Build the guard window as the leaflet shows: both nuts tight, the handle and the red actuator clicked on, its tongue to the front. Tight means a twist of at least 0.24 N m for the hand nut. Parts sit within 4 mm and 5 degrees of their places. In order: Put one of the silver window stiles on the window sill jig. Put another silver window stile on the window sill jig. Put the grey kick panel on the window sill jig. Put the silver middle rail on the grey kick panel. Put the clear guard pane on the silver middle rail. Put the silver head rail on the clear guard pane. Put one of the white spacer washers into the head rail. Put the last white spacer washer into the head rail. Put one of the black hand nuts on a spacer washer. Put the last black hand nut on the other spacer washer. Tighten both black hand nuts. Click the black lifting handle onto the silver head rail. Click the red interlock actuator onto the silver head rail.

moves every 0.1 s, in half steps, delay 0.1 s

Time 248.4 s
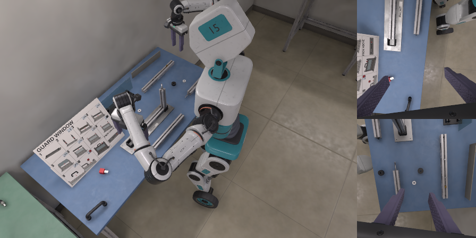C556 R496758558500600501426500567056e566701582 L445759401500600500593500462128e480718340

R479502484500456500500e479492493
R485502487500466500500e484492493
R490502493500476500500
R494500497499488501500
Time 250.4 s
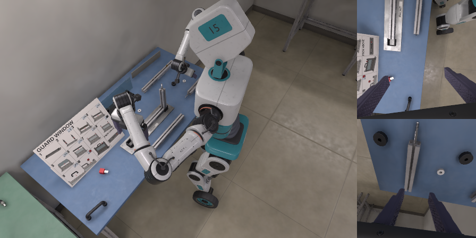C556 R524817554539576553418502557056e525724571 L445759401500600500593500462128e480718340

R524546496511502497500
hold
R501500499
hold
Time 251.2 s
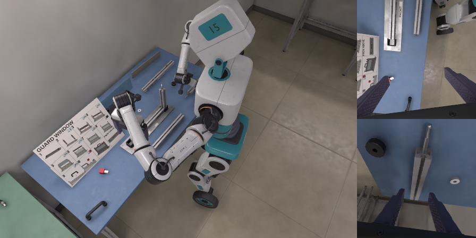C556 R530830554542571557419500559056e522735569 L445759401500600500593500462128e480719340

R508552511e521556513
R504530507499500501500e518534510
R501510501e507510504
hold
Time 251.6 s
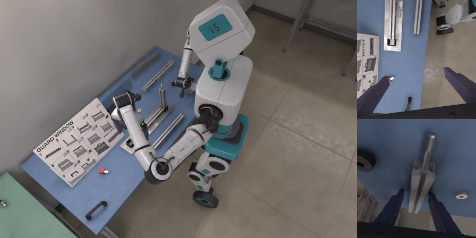C556 R531839556542571557419501559056e525743571 L445759401500600500593500462128e480718340

hold
R500500500500500500460
R500500500500500500460
R500500500500500500460
hold
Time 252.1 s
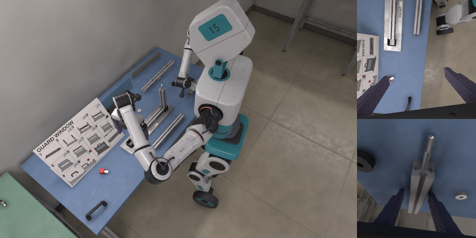C556 R531839556542571557419501559056e525743571 L445759401500600500593500462128e480718340

R500500500500500500460
R500500500500500500470
R500494500
R500468500499500504500
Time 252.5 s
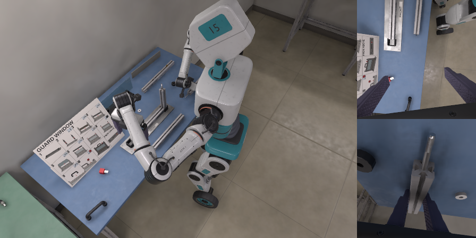C556 R531839556542571557419501559030e525743571 L445759401500600500593500462128e480718340

R499436499497500508500
R496410499494502517500
R494394497490504524500
R493388496486506531500
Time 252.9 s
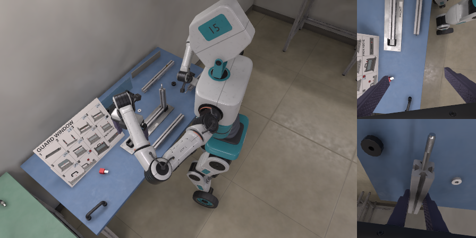C556 R530823556534578553420494559030e536729579 L445759401500600500593500462128e480718340

R487388493484506535500
R469394486483508537500
R446406474480510537500e576458512
R417434461477510539500e537470500
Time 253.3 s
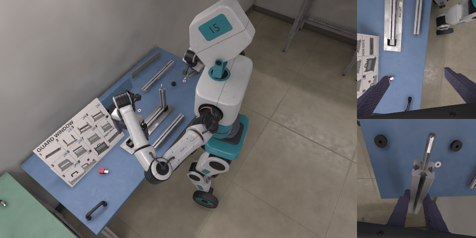C556 R523796552509592538428480566030e559717586 L445759401500600500593500462128e480718340

R394460450476510541500e504488499
R386482444471510539500e489498497
R383494441470510541500e484506498
R380498441467510541500e486512500
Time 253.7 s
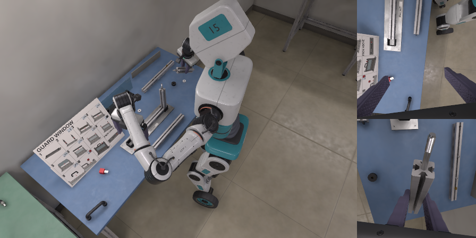C556 R502791542486597521439475575030e558715585 L445759401500600500593500462128e480718340

R380500441466508539500e483518500
R380498441464508538500e479520498
R383496441464510535500
R383494441464508532500
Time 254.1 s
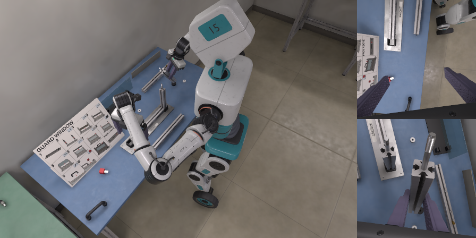C556 R473790527457590495453482587030e552719585 L445759401500600500593500462128e480718340

R383494441466506531500
R386496444469506528500
R390494445470504524500
R406496453476504518500e446524477
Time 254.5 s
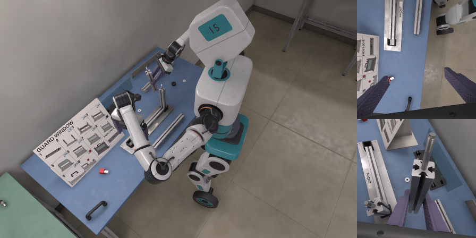C556 R451789516441578479459493591030e542727582 L445759401500600500593500462128e480718340

R427498463483502514500
R459498478
R487500493497500503500
hold
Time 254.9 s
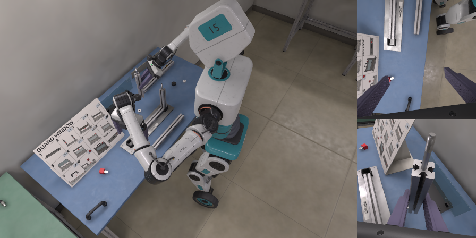C556 R438789509435571472460500592030e535729579 L445759401500600500593500462128e480718340

hold
B500500501
B500500508
B500500520
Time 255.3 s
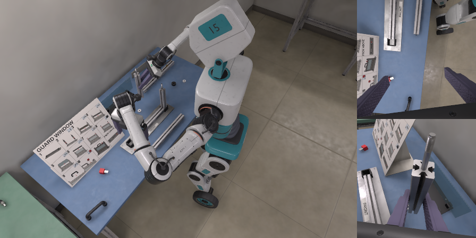C556 R437789508435570471460500591030e534729579 L445759400500600500593500463128e481718340

R499500499 B500500534
L500500497 B500500547
L501500496 B500500557
R500498497 B500500565
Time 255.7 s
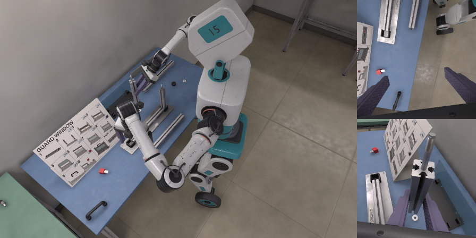C556 R430789490440571463447500585030e517729573 L453759385500600500597500476128e497718329

B500500569
B500500571
B500500569
B500500564
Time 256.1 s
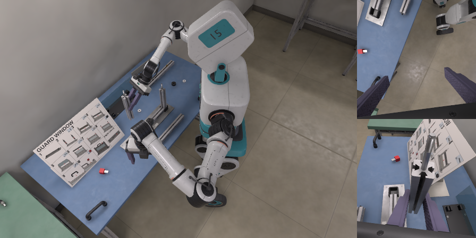C556 R425789457451571449428500570030e491729560 L473759360500600500600500500128e525718318

B500500557
B500500547
B500500535
R500498503 L499500501 B500500521
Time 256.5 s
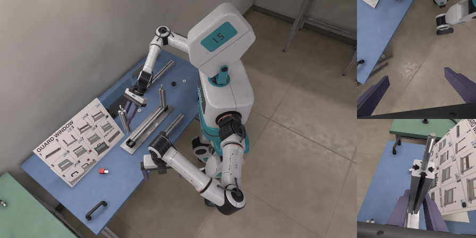C556 R425789438458571443420500560030e475729548 L485759349500600500599500514128e545718314

B500500508
R499500504 L497500503
R500500503
hold
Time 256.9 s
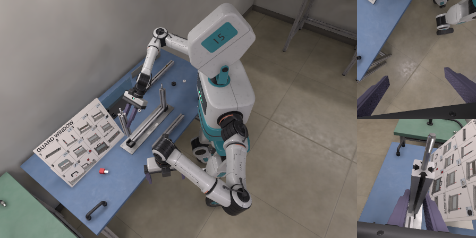C556 R425789438458570443420500559030e474729548 L486759349500600500599500514128e547718314

hold
hold
hold
R500528494
R500558489500498500500
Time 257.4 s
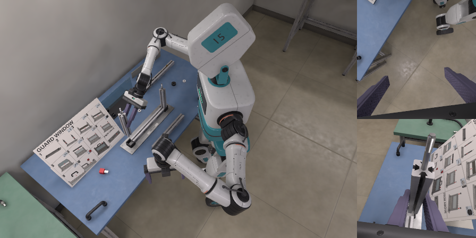C556 R425791438458571443420500559030e474730547 L486759349500600500599500514128e547718314

R500570489
R501562493
R503536497
R501510499
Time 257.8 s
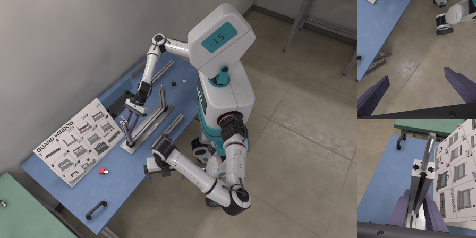C556 R425804436459571442419500559030e473738545 L486759349500600500599500514128e547718314

hold
hold
R500504500
R499512499e497500494
R500516500
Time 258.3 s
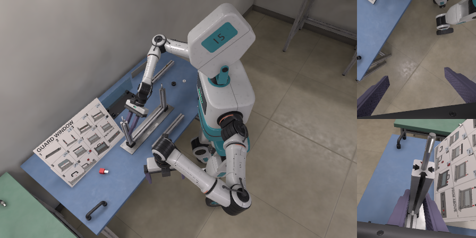C556 R425806436459571443419500559030e473739544 L486759349500600500599500514128e547718314

R499516501
R499518501
R500522500
R500526500
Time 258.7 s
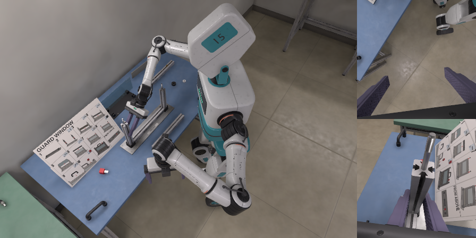C556 R425809436459571443419500559030e473741544 L486759349500600500599500514128e547718314

R501524501
R501518501
R500512500
hold
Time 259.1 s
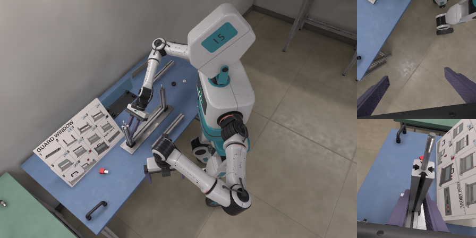C556 R425814436458571443419500559030e473744543 L486759349500600500599500514128e547718314

hold
R500502500500498500526
hold
hold
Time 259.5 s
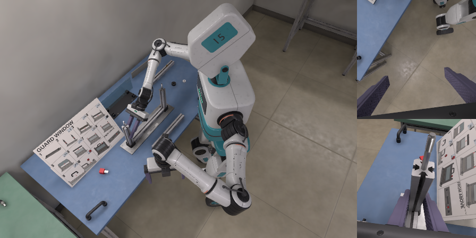C556 R425814436459570442419500558030e473744544 L486759349500600500599500514128e547718314

hold
hold
hold
R503496503
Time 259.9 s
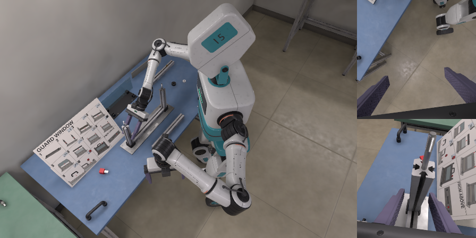C556 R425815436459570442419500558056e473744543 L486759349500600500599500514128e547718314

R514476526
R525458554501502499500e525464551
R529460584506502497500e539452568
R525472605509500494500
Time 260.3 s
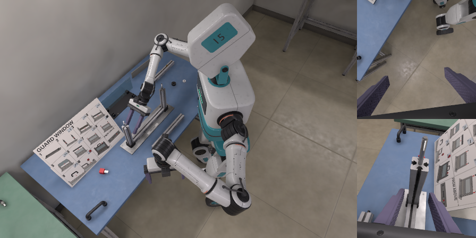C556 R430808447459572444419499559056e478738554 L486759349500600500599500514128e547718314

R516490619510500490500
R510504625511500489500
R508510625514500489500
R505512624514500489500
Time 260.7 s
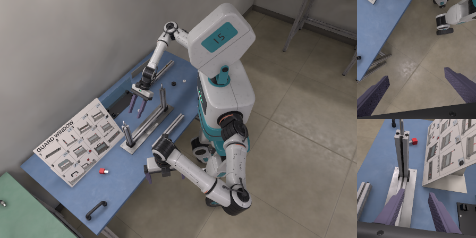C556 R432807474464579450419500559056e493732570 L486759349500600500599500514128e547718314

R503514626516502487500e561490541 Le500500500
R505516627516502487500e556494534
R505514627516500487500e552500527
R505514627517500486500e545500523
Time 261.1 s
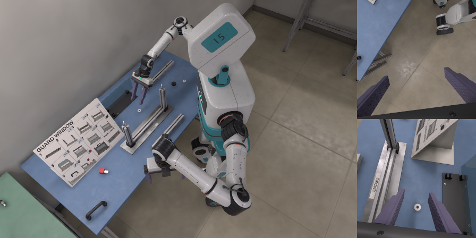C556 R433810502471587460420501560056e507731578 L486759349500600500599500514128e547718314

R505514627517502486500
R505512627517502486500
R505512627518502487500
R503512626518502487500
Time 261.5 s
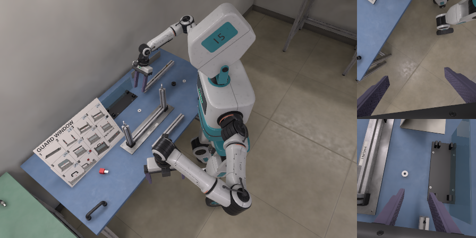C556 R435813534480594473420501561056e514732581 L486759349500600500599500514128e547718314

R505512627518502487500
R506512626517502489500
R506512626517502489500
R505512627517502489500
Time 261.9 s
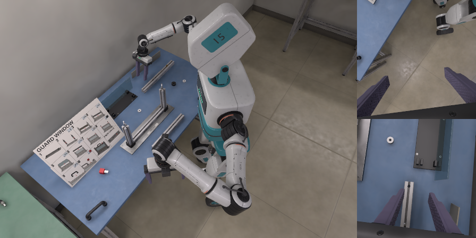C556 R436815559488598483421501562056e516733582 L486759349500600500599500514128e547718314

R503510626517502489500
R503510626516502490500e477492491 Le500502500
R503512626516502490500
R501508623514502492500
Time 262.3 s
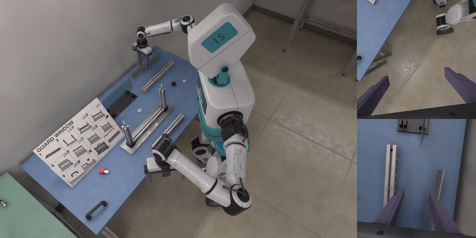C556 R437817587496600493422501563056e512732580 L486759349500600500599500514128e547718314

R503510612513502493500
R502508593510500496500
R501504555506500497500
R498502518
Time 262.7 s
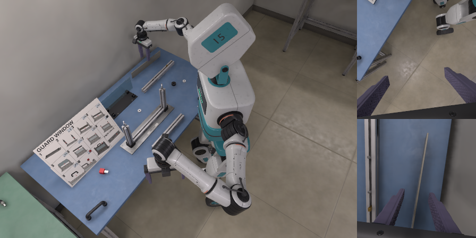C556 R438819606500600499422501563056e504733577 L486759349500600500599500514128e547718314

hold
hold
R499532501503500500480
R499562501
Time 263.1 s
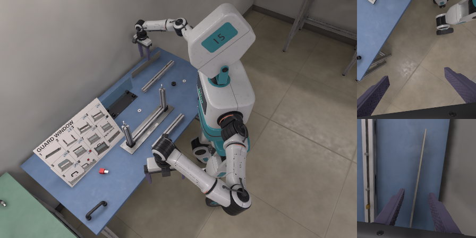C556 R437822607500600500422500563056e503734576 L486759349500600500599500514128e547718314

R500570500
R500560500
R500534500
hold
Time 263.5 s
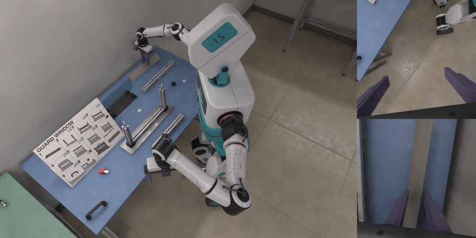C556 R437834607500600501422500563036e499740573 L486759349500600500599500514128e547718314

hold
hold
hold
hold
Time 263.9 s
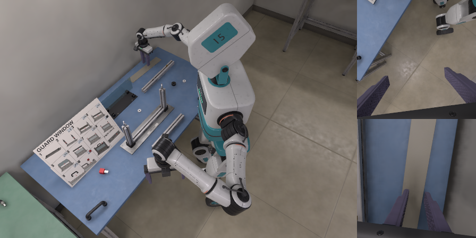C556 R437834607500600501422500563036e499740574 L486759349500600500599500514128e547718314

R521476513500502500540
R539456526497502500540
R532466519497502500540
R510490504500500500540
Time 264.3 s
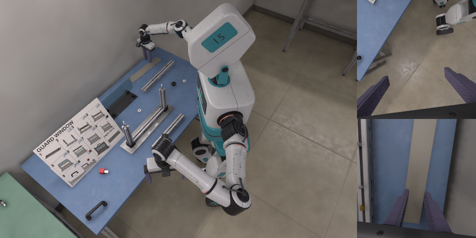C556 R443828610500600500423500564036e506736578 L486759349500600500599500514128e547718314

R499500499501500499540
R500500500500500500540
R501500501500500500527
hold
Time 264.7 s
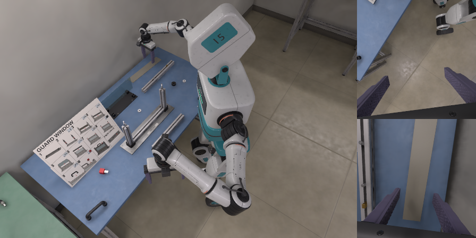C556 R443828610500600500423500564076e507736578 L486759349500600500599500514128e547718314

hold
hold
hold
R500528500
R501558499499498499500
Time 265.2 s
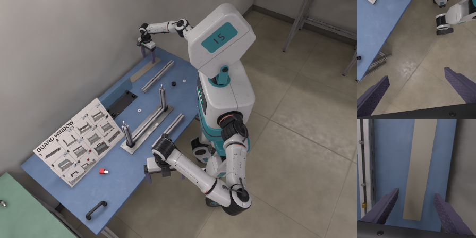C556 R443830610500600500423500564082e506737577 L486759349500600500599500514128e547718314

R500564500
R500554500
R500530500
hold
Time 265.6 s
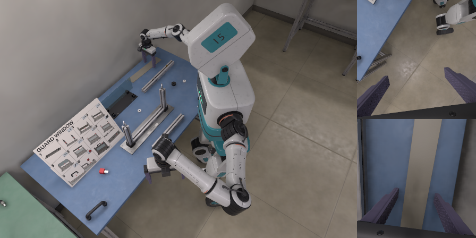C556 R443841610501600499423501563082e501743574 L486759349500600500599500514128e547718314

R500500500
R500500500
R500500500500500500460
R500500500500500500460
R500500500500500500460
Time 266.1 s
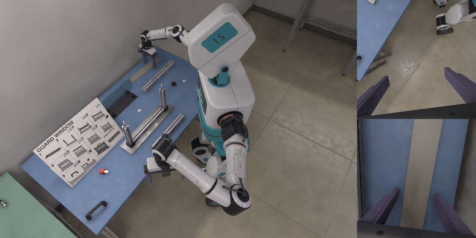C556 R443841610501600500423501563082e501743574 L486759349500600500599500514128e547718314

hold
R500500500500500500460
R500500500500500500490
R500500500500500500490
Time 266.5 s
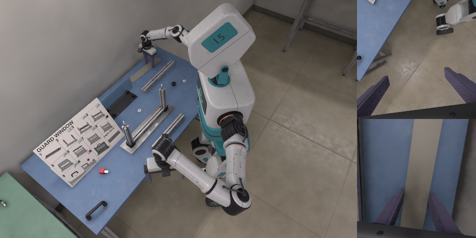C556 R443841610501600500423501563055e501743574 L486759349500600500599500514128e547718314

R500500500500500500490
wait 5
R500466500
R500430500
R500402500
R501388499e534454520 Le500500500
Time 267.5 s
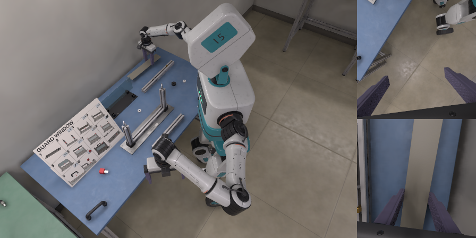C556 R443828610500600500423500563055e506737578 L486759349500600500599500514128e547718314

R501382499
R501380499
R500380500
R500382500
